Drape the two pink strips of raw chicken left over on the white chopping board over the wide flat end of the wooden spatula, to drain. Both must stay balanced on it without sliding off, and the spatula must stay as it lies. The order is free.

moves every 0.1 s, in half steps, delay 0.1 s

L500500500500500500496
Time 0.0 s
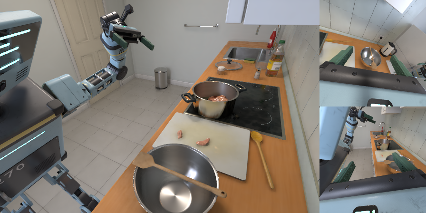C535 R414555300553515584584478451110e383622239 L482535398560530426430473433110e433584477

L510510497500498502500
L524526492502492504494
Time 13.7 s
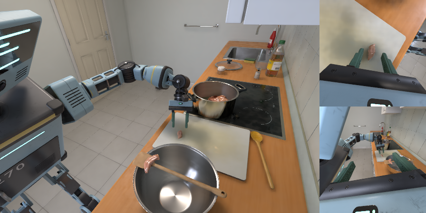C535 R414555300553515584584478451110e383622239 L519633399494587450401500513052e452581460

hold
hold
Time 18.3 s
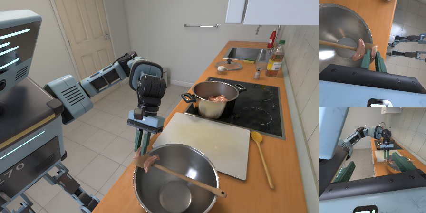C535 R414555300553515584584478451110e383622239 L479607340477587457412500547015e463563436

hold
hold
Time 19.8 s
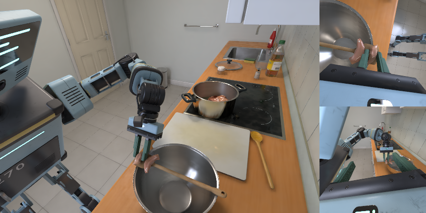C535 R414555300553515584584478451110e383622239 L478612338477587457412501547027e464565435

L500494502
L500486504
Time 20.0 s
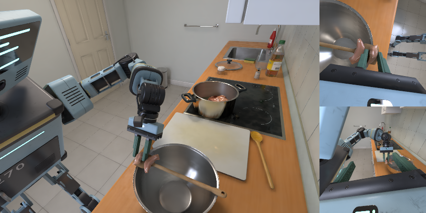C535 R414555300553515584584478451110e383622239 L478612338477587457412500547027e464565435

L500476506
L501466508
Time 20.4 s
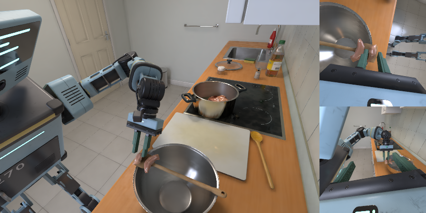C535 R414555300553515584584478451110e383622239 L478607340477587456412501547027e463563436

L488440531500500500536
L483438539
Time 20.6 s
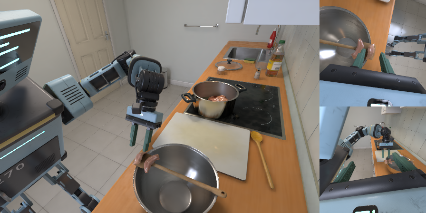C535 R414555300553515584584478451110e383622239 L478601342477587456412501547049e461561438

L479444542e482498531
L477454540
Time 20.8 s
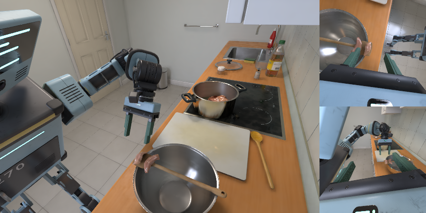C535 R414555300553515584584478451110e383622239 L476595346477587456412501547070e459560441

L480468533
L484476525
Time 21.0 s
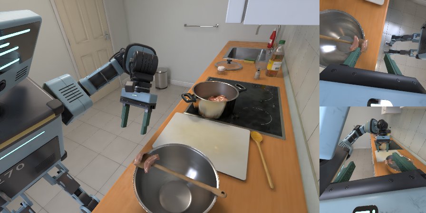C535 R414555300553515584584478451110e383622239 L473589350477587456412501547070e457560444

L489486517
hold
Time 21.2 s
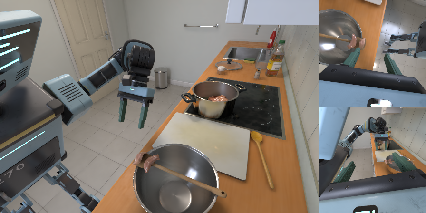C535 R414555300553515584584478451110e383622239 L472587353477587456412501547070e456560447

hold
hold
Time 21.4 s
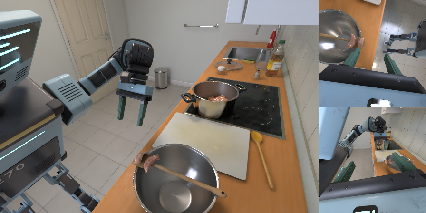C535 R414555300553515584584478451110e383622239 L471586354477587456412501547070e455560448

hold
hold
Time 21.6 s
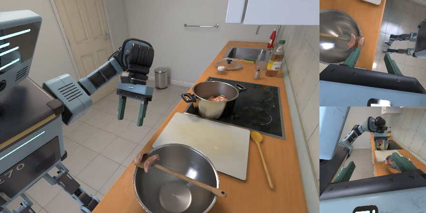C535 R414555300553515584584478451110e383622239 L471586354477587456412500547070e455560447

hold
hold
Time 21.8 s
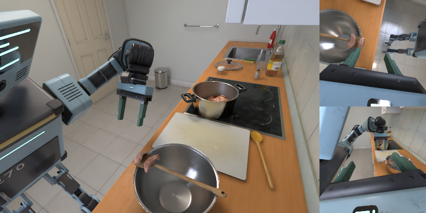C535 R414555300553515584584478451110e383622239 L471586354477587456412500547070e455560447

hold
hold
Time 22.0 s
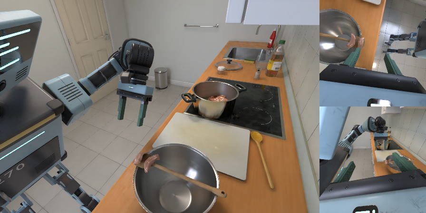C535 R414555300553515584584478451110e383622239 L471586354477587456412500547070e455560447

hold
hold
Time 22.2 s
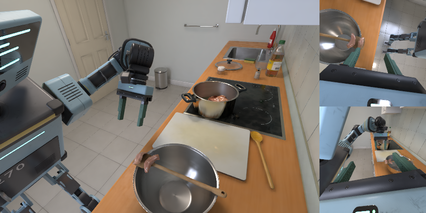C535 R414555300553515584584478451110e383622239 L471586354477587456412500547070e455560447

done
